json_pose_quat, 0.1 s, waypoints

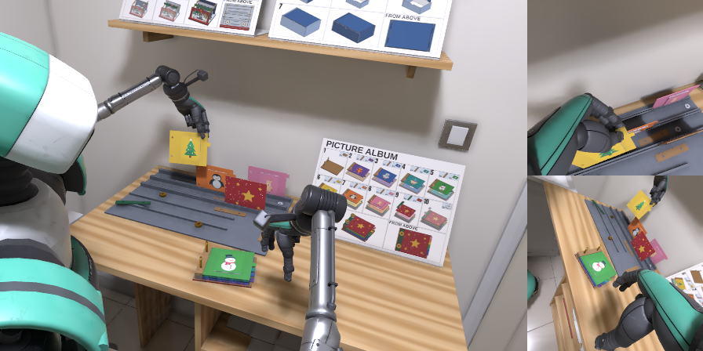R 481 19 167, -1 -2 -100, 6 100 -2, 86, tips 15 -4 124, 24 97 126, 6 97 125, -10 41 66, -21 39 60. L 505 600 231, 15 -41 -90, -63 -74 23, 0, tips 15 -42 124, 24 -53 126, 6 -54 125, -10 -42 56, -22 -41 51. Base. Camera 147 -502 679, 42 78 -45, 89 -44 8
{"right": {"position": [0.481, 0.019, 0.167], "rotation": [0.004, -0.029, -1.000, 0.009], "gripper": 0.086, "thumb": [0.015, -0.004, 0.124], "index": [0.024, 0.097, 0.126], "middle": [0.006, 0.097, 0.125], "ring": [-0.010, 0.041, 0.066], "little": [-0.021, 0.039, 0.060]}, "left": {"position": [0.505, 0.600, 0.231], "rotation": [0.173, 0.922, -0.317, 0.141], "gripper": 0.000, "thumb": [0.015, -0.042, 0.124], "index": [0.024, -0.053, 0.126], "middle": [0.006, -0.054, 0.125], "ring": [-0.010, -0.042, 0.056], "little": [-0.022, -0.041, 0.051]}, "base": [0.000, 0.000, 0.000]}

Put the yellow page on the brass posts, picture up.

{"right": {"position": [0.481, 0.019, 0.168], "gripper": 0.085, "thumb": [0.016, -0.004, 0.124], "middle": [0.006, 0.098, 0.125], "ring": [-0.010, 0.041, 0.065]}, "left": {"position": [0.515, 0.491, 0.199], "rotation": [0.329, 0.901, -0.269, 0.084], "thumb": [0.017, -0.060, 0.117], "index": [0.022, -0.044, 0.122], "middle": [0.005, -0.046, 0.122], "ring": [-0.010, -0.041, 0.058], "little": [-0.021, -0.041, 0.052]}, "base": [0.000, 0.000, -0.001]}
